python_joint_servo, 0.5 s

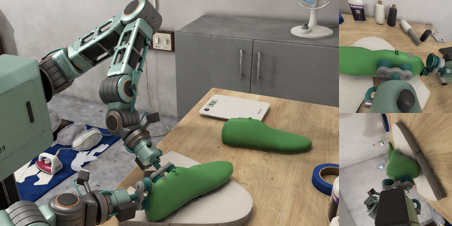R joints 93 48 77 113 2 3 -2, 582 -46 92, 46 86 -21, -10 -19 -98, 40. L joints 125 18 56 119 39 40 162, 591 25 87, 81 -32 -49, -37 -93 0, 40. Torso joints 453. Camera 944 -610 637, -42 78 -46, 89 45 -4
right.servo_j([1.617, 0.844, 1.349, 1.980, 0.028, 0.052, -0.035])
right.gripper.move(0.040)
left.servo_j([2.178, 0.308, 0.982, 2.076, 0.676, 0.698, 2.826])
left.gripper.move(0.040)
torso.move(0.453)

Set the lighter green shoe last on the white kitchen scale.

right.servo_j([1.685, 0.999, 1.330, 2.200, 0.075, -0.039, -0.042])
left.servo_j([2.261, 0.540, 0.969, 2.158, 0.547, 0.563, 2.572])
torso.move(0.449)
